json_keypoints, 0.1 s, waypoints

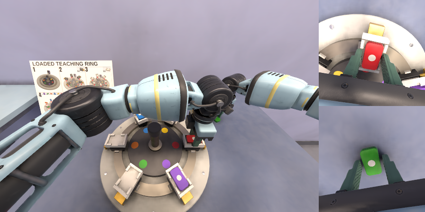R 616 -310 16, 0 0 -100, 42 -91 -1, 42. L 438 -132 88, 0 0 -100, -100 0 0, 38. Base. Head 0 41. Camera 214 0 449, 75 0 -66, 0 -100 0
{"right": {"points": [615.9, -310.9, 136.5, 602.7, -282.2, 16.6, 628.4, -338.4, 16.3]}, "left": {"points": [438.2, -132.5, 208.0, 409.2, -132.5, 88.0, 467.1, -132.5, 87.9]}, "base": [0.0, 0.0, 0.000], "head": [0.001, 0.722]}

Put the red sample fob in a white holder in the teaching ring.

{"right": {"points": [615.9, -310.1, 134.7, 606.6, -290.3, 14.8, 624.7, -329.2, 14.6]}, "left": {"points": [438.2, -132.9, 209.1, 405.7, -132.4, 89.0, 471.6, -132.8, 89.2]}, "base": [0.6, 0.4, 0.000], "head": [0.003, 0.722]}
